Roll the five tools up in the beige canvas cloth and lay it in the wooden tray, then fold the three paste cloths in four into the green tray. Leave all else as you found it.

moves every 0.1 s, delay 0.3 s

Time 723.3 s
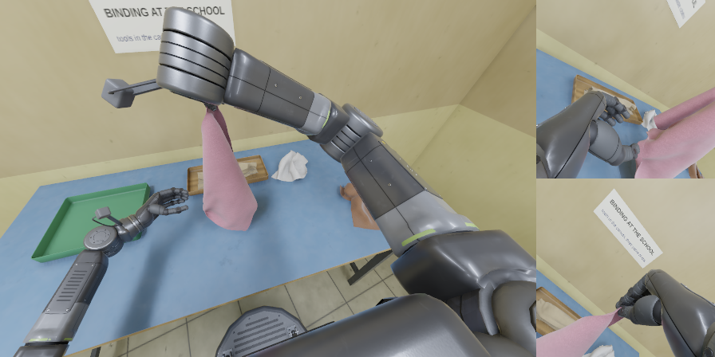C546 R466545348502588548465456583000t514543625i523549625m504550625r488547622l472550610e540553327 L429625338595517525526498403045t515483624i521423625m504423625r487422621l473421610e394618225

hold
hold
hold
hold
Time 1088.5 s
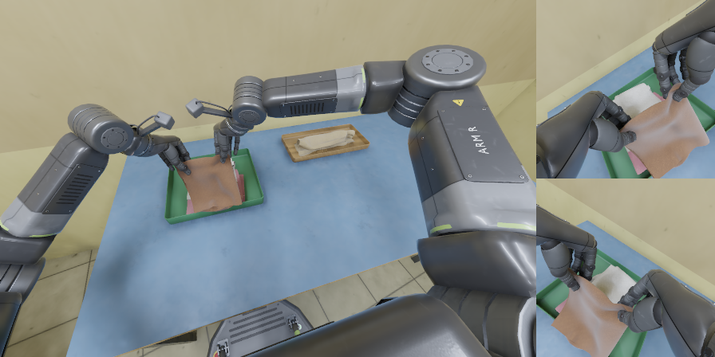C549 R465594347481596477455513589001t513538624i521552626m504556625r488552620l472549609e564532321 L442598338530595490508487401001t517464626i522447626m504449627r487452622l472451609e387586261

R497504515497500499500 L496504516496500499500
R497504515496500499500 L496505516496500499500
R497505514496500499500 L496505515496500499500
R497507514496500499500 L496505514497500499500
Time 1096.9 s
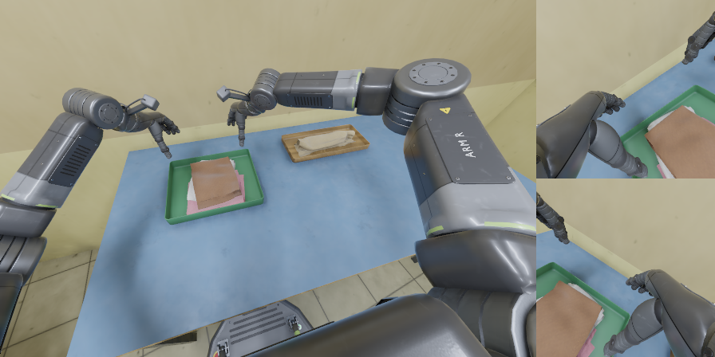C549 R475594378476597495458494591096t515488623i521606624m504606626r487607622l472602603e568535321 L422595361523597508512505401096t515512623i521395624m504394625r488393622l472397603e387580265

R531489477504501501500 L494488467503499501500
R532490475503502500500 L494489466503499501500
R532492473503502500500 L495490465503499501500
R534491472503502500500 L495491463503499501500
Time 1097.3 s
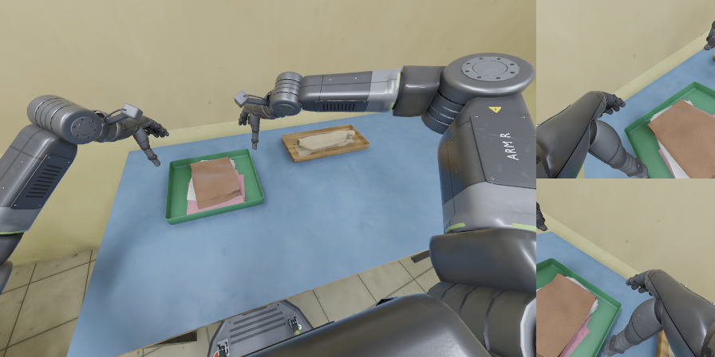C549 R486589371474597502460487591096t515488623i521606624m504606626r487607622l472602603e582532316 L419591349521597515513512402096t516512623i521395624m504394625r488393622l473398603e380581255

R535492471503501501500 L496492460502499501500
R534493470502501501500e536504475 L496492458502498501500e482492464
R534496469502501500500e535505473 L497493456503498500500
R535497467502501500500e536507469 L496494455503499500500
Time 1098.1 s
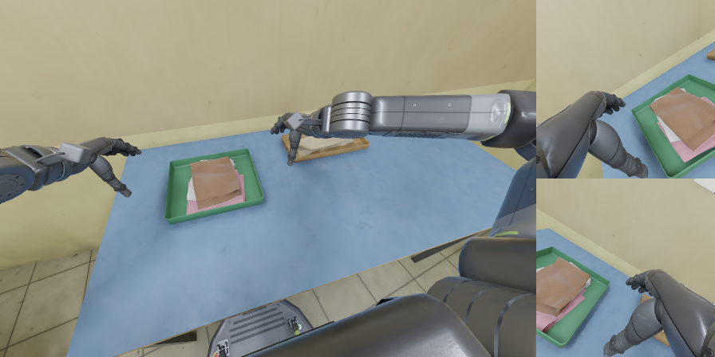C549 R511585350473596511464480591096t515488623i521606624m504606626r487607622l472602603e608535299 L415585320518596523517520404096t516512623i521395624m504394625r488393622l472398603e368577230

R519499482501501500500 L500500476
R509499491 L500500488501500500500
R503500497 L499500496
hold
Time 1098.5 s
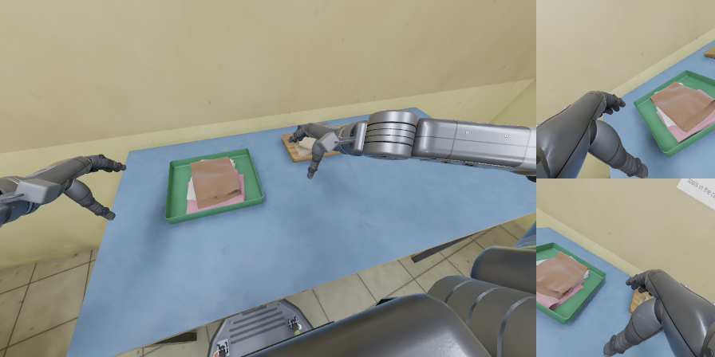C549 R523584338473595516466475591096t515488623i521606624m504606626r487607622l472602603e622544284 L414585305516595527518524405096t516512623i521395624m504394625r488393622l472397603e363567210

hold
hold
hold
hold
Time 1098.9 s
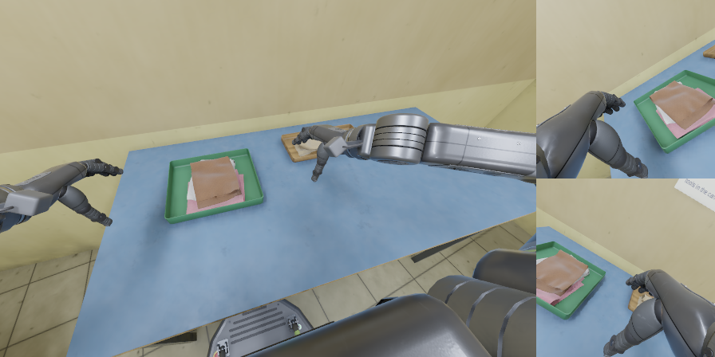C549 R524584337473595515466476591096t515488623i521606624m504606626r487607622l472602603e623544282 L414585304516595527518524405096t516512623i521395624m504394625r488393622l472397603e363565207

hold
R500500501 L499500501
R499500502 L498500502
hold
R500500501
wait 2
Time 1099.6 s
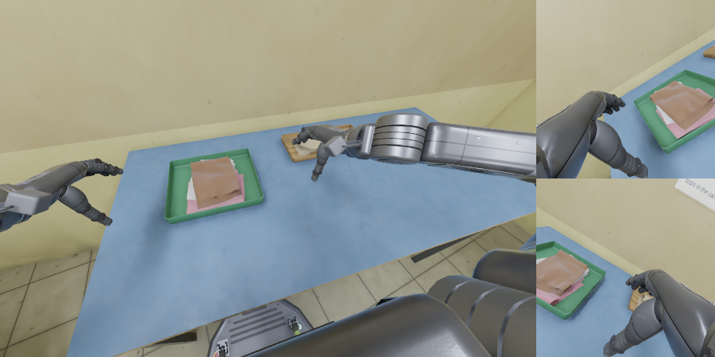C549 R524584338473595515466476591096t515488623i521606624m504606626r487607622l472602603e623544283 L414585304516595527518524405096t516512623i521395624m504394625r488393622l472397603e363565207

hold
hold
hold
hold
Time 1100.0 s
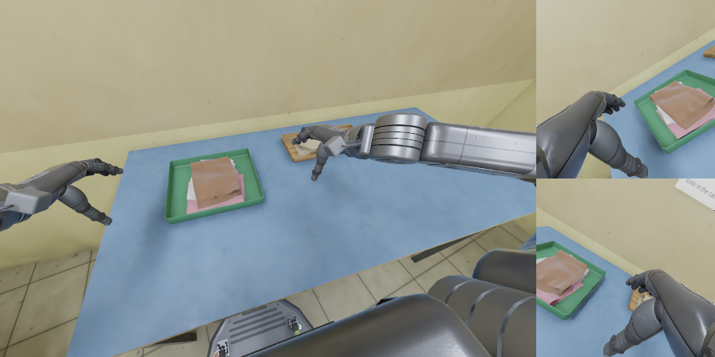C549 R524584338473595515466476591096t515488623i521606624m504606626r487607622l472602603e623544283 L414585304516595527518524405096t516512623i521395624m504394625r488393622l472397603e363565207

hold
hold
hold
hold
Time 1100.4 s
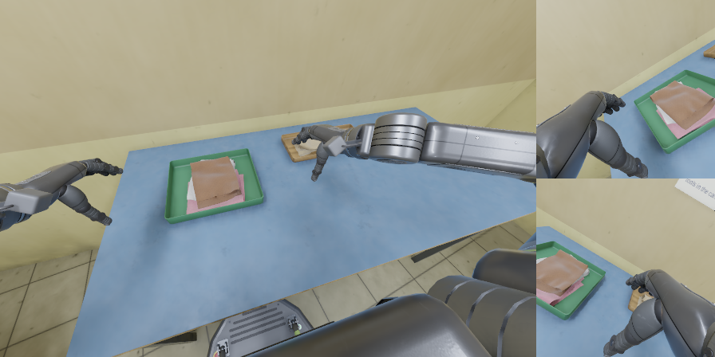C549 R524584338473595515466476591096t515488623i521606624m504606626r487607622l472602603e623544283 L414585304516595527518524405096t516512623i521395624m504394625r488393622l472397603e363565207

hold
hold
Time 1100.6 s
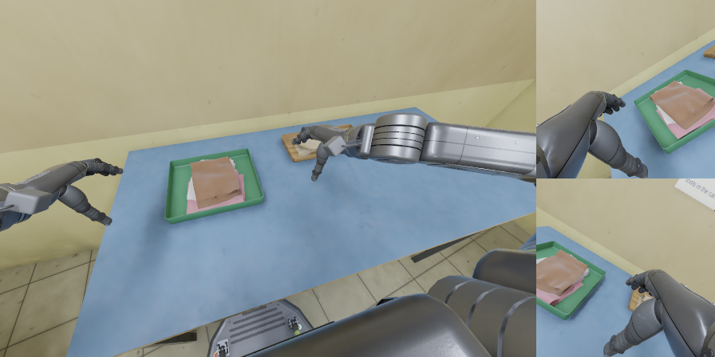C549 R524584338473595515466476591096t515488623i521606624m504606626r487607622l472602603e623544283 L414585304516595527518524405096t516512623i521395624m504394625r488393622l472397603e363565207

hold
hold
hold
hold
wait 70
done
